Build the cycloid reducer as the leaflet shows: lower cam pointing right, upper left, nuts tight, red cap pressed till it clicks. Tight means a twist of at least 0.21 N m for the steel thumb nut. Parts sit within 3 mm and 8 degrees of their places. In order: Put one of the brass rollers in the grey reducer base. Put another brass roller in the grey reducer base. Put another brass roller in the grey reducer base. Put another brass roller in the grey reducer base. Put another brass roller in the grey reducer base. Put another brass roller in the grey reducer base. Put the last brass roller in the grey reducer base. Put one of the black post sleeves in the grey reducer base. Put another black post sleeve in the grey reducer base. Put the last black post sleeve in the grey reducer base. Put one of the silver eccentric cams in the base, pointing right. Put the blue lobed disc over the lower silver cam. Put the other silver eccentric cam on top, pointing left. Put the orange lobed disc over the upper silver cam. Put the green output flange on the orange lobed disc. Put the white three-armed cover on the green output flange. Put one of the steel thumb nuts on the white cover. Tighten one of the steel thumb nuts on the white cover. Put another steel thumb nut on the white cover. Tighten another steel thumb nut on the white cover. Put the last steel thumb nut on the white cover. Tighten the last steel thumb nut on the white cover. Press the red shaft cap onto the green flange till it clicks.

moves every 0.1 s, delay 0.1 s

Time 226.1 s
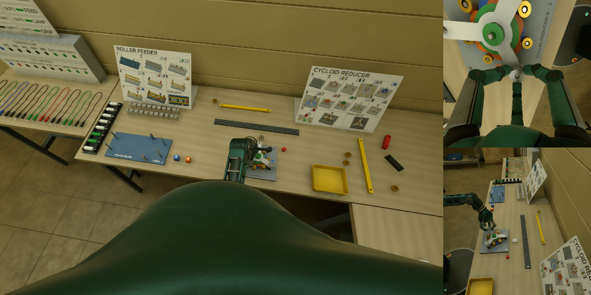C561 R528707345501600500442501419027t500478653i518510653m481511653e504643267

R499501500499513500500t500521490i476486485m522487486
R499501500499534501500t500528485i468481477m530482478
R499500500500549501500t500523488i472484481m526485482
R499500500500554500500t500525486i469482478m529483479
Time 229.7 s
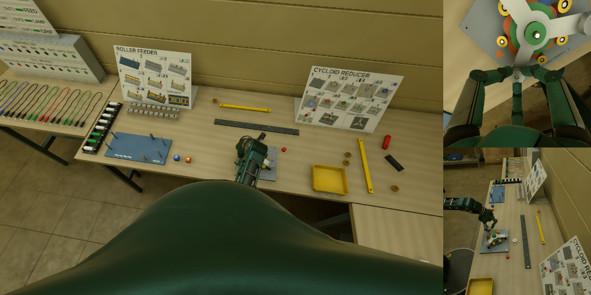C561 R529707345501600500513500401022t500482651i515509652m481511651e508643267

R498500500501514500500t499528483i464485473m536481473
Rt499530482i465485474m533482475
R500500502500503500500i465485473m533482474
Ri465485474m533482475
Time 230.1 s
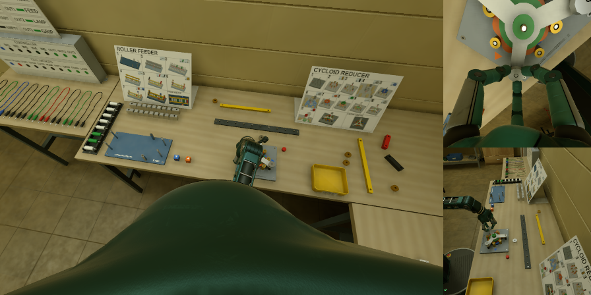C561 R528707345500600500497500400021t500479652i515509652m484509651e507644266

Rt499530483i467484476m531483477
Rt500515493i482492490m516491491
Rt500499500i499500500m501500500
Ri501500500m499500500
Rt500499500i501501500m499501500
Rt500498499i501500499m499500499
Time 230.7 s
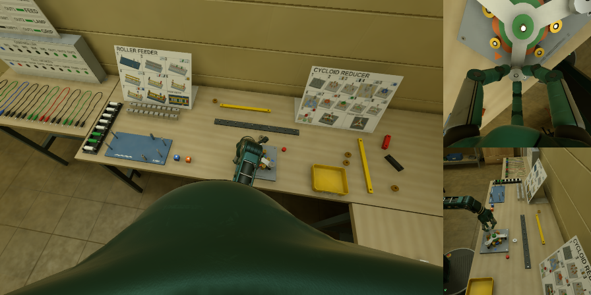C561 R528707345500600501495501400026t500477653i517510652m482511652e507644265

Rt500497499i502501499m499501499
Rt500498500m499501499
hold
hold
